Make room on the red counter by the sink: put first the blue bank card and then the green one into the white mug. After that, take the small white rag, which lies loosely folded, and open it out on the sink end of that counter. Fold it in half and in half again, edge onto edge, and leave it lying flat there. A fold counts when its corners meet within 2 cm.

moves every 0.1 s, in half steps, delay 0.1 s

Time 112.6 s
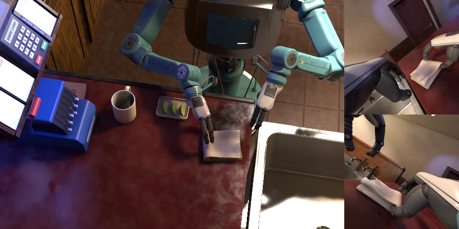C560 R530893457525575439507436423048t515515624i521578625m504578626e466899551 L567880465478593471526534591034t516478624i521428625m504428625e643882521

Rt499495501
L499502498
hold
hold
hold
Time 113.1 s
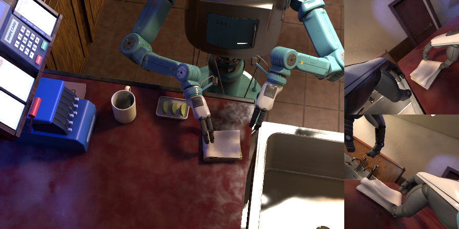C560 R530893457525575439507436423048t515515625i521578625m504578626e466899551 L567880464478593471526534590034t516478624i521428625m504428625e643883521

L485506484512492497500t500507500i500493500m500493500
Rt499495500 L468514468522482491500t500512500i500488500m500488500
L457518461526478488500t500513500i500487500m500487500
L458518463526478488500
Rt499495499 L461516461524478489500
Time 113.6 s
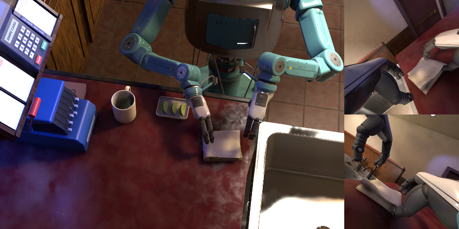C560 R530893457525575439507436423048t515515625i521578625m504578626e466899551 L561883459486598484516519597057t515489624i521417625m504417625e632878518

L462518463524480489500
Rt500496499 L469524472519484492500
L478530482511490495500
L488534487
L493534492
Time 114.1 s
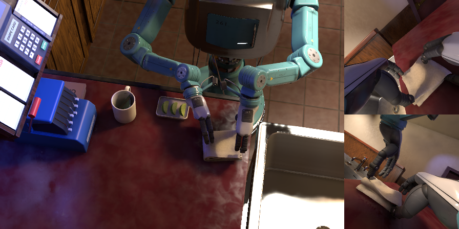C560 R530893457525575439507436423048t515515624i521578625m504578626e466899551 L554889452495600499503501600062t515492624i521415625m504415625e612871517

Rt499496501 L497530497
L498522501
L500520500
L499518498
R502502506 L499514498
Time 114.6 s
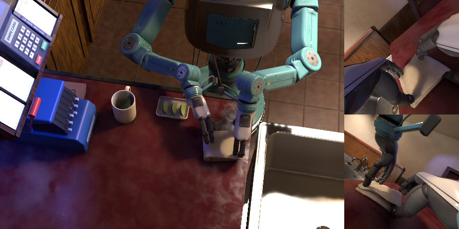C560 R530893457525575439507436423048t515515624i521578625m504578626e466899551 L553896452495600498503502600062t515491624i521415625m504415625e612875517

R503500510 Lt499501501
R502498512 Li500500501
R502494514 Lm500500501
R492486521 Lt499502500
R483480526t500499500
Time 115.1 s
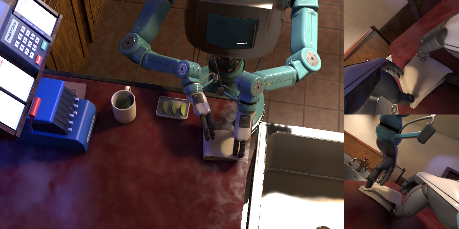C560 R530892460525575439507436423051t514512625i521578625m504578626e465899552 L553896451494600498503502600060t515491625i521415626m504415625e612875517

R477476528t501503500 Li501499500
R477476528 Lm500499500
R486484517t501503500 Lt499503500
R493494506
L502510499i500499499
